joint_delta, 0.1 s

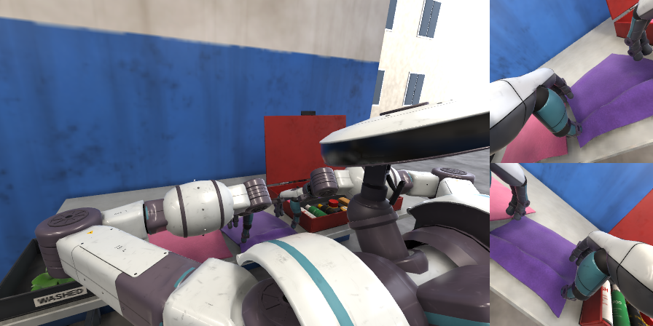R joints 124 64 -88 136 48 -72 68, 653 -176 877, 14 1 -99, 98 17 14, 65, tips 21 15 153, 30 101 155, 6 101 155. L joints 121 40 -85 133 43 -97 92, 649 40 874, 13 1 -99, -99 -6 -13, 66, tips 21 -14 154, 30 -100 154, 6 -101 154. Torso joints 277. Base. Camera -59 343 1361, 87 -40 -28, -41 -91 2

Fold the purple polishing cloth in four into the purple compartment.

R511493506464559525435500t500500500i500500500m500500500 L497479515460549480513487t500492500i500509500m500508500 B500500500
